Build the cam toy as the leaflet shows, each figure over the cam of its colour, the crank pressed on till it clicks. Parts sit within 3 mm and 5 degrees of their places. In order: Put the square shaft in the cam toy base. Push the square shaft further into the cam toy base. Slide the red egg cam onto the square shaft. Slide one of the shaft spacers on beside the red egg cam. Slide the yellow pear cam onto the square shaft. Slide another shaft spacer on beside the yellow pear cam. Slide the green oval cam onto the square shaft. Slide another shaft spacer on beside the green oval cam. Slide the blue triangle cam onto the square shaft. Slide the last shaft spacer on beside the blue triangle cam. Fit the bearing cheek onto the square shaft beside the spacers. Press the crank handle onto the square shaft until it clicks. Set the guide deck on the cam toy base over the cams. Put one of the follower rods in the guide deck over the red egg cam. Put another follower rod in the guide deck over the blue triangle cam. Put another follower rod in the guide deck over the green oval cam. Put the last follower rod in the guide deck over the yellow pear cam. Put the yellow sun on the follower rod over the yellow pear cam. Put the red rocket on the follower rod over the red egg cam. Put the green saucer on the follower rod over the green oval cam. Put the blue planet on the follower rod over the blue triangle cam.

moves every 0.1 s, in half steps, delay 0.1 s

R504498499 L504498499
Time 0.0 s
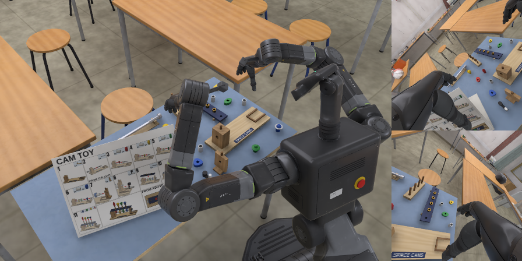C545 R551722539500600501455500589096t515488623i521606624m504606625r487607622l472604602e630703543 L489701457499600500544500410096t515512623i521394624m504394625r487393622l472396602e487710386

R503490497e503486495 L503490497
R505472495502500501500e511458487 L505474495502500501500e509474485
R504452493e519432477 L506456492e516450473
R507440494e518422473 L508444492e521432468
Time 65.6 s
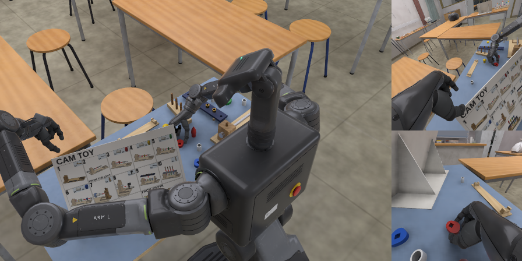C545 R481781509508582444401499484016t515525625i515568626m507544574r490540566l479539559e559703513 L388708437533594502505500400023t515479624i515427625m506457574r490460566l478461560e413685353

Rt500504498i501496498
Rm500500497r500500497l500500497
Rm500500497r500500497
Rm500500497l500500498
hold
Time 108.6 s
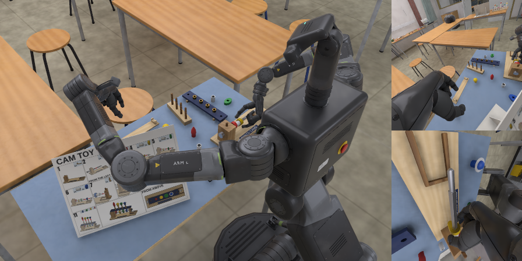C545 R547766525419550469558561446024t516519624i515573626m507544569r490542561l479540555e641694553 L432708477533594502505500400023t515479624i515427625m506457574r490460566l478461560e456685393

Rm500500504l500500502
Rr500500502
Rr500500502l500500502
Rt499499500l500500502
Rr500499501
R511486495r500499501
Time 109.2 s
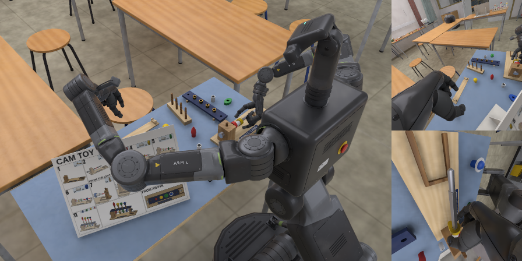C545 R547766525419550469558561446027t516518624i515576626m507544574r490542564l478540558e641694553 L432708477533594502505500400023t515479624i515427625m506457574r490460566l478461560e456685393

R527466493l501499501
R532452498503498497500r500499501
R525452508507494494500
R505458521512488491500
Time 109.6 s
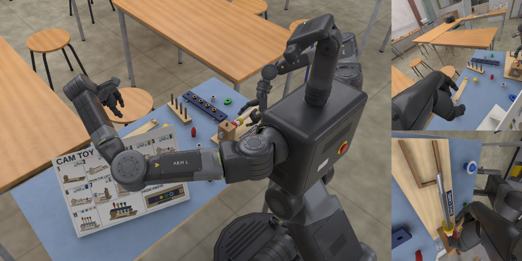C545 R551761524419550469559561447028t515517624i515576626m507544574r490540566l479539559e646691552 L432708477533594502505500400023t515479624i515427625m506457574r490460566l478461560e456685393

R489466538519482487500m500500501
R477472549523480484500
R476476551524480482500
R475482550526480481500
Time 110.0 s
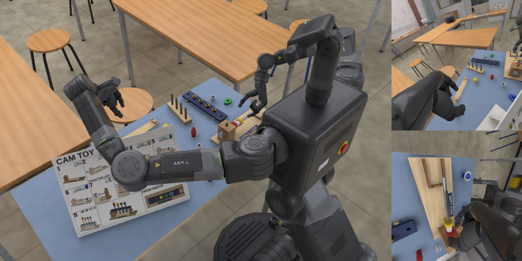C545 R550754531428561468569561461028t515517624i515576626m507543574r490540566l479539559e641687554 L432708477533594502505500400023t515479624i515427625m506457574r490460566l478461560e456685393

R472490546526480481500
R468500545526480481500e420478510
R466508546527482483500
R468512543529484483500
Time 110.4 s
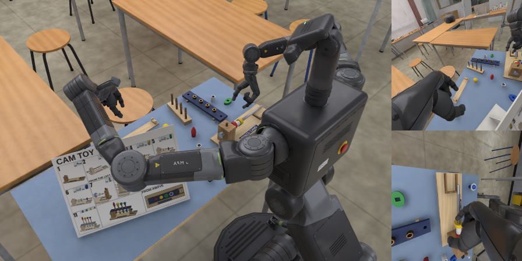C545 R545753541442576470581556483028t515517624i515576626m507543574r490540566l479539559e626683557 L432708477533594502505500400023t515479624i515427625m506457574r490460566l478461560e456685393

R467514541529484483500
R467514541529484484500
R469512541529484484500
R469514539531486484500
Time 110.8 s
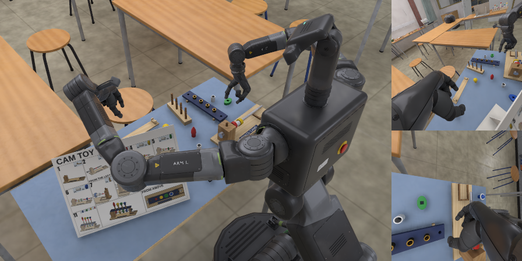C545 R538757551455587480588547504028t515517624i515576626m507544574r490540566l479539559e611680556 L432708477533594502505500400023t515479624i515427625m506457574r490460566l478461560e456685392

R468514537531486484500
R468516537531488484500
R469514539532488486500
R469514539532488486500
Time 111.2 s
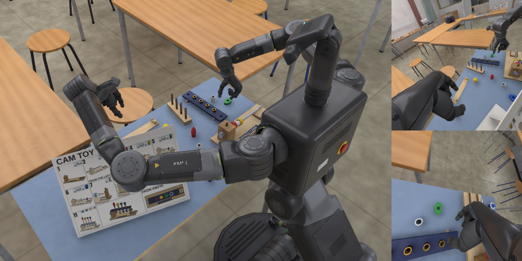C545 R531760559467594496592533522028t515517624i515576626m507544574r490540566l479539559e596680553 L432708477533594502505500400023t515479624i515427625m506457574r490460566l478461560e456685392

R470514538532488488500
R470516538534488487500
R470516538534490487500
R470514536534490487500
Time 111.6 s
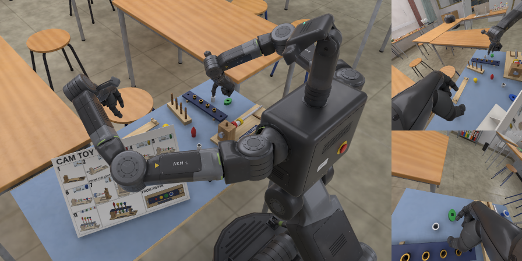C545 R525764568476596515592517536028t515517624i515576626m507544574r490540566l479539559e583682548 L432708477533594502505500400023t515479624i515427625m506457574r490460566l478461560e456685392

R470516536534490487500e445536462
R478514526527492491500e462536470
R491506513514496497500
hold
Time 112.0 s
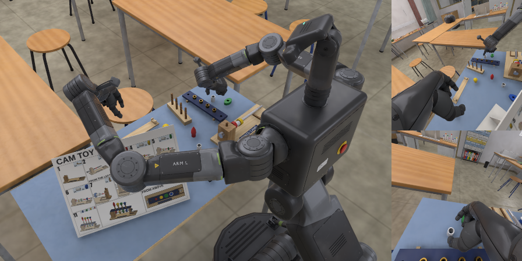C545 R519768576483592535590500544028t515517624i515576626m507544574r490540566l479539559e573688541 L432708477533594502505500400023t515479624i515427625m506457574r490460566l478461560e456685392

hold
hold
R504524501t500503500i499496500
R506548500t500506499i500494499m500500499e496542491
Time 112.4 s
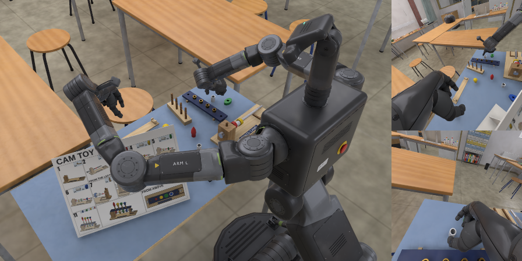C545 R518768577483592536590499545028t515517624i515576626m507544574r490540566l479539559e572688541 L432708477533594502505500400023t515479624i515427625m506457574r490460566l478461560e456685392

R506552500t502518497i502482496m500500497r500501498l500500498e500552490
R502534501t500503500i500496500m499500500r500501500l500500501
R502518500t499496501i499505501r500500501l500500501
Rt499491502m500500502
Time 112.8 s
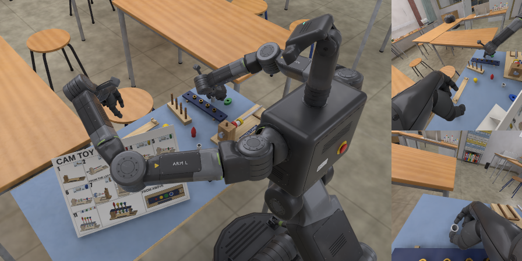C545 R519777577483592536590499544010t516529623i516564624m506543573r490541565l479539559e572697539 L432708477533594502505500400023t515479624i515427625m506457574r490460566l478461560e456685392

Rt500496500
Rt500499500
hold
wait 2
R504496501
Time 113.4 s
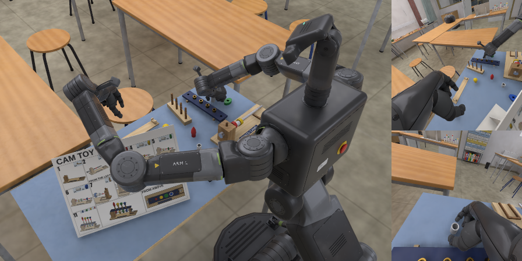C545 R519778577483592536590499545022t515521624i515573625m506543574r490540566l479539560e572697539 L432708477533594502505500400023t515479624i515427625m506457574r490460566l478461560e456685392

hold
hold
R502498500
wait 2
Rt500506500i500494500
R503498497t500512500i500489500
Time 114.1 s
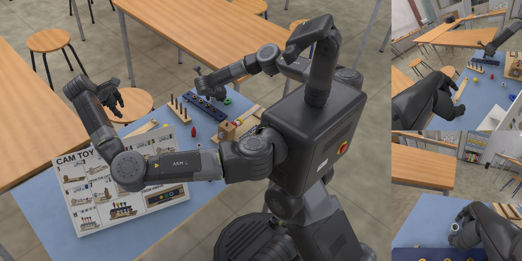C545 R519778577483592536590499544022t515521624i515573625m506543574r490540566l479539560e572697539 L432708477533594502505500400023t515479624i515427625m506457574r490460566l478461560e456685392

Rt500512500i501488500
Rt500502499i500497499
Rt501505498i501494498m500500498r500500498l500500499
Rt501510497i501490497m500500497r500500497l501500497
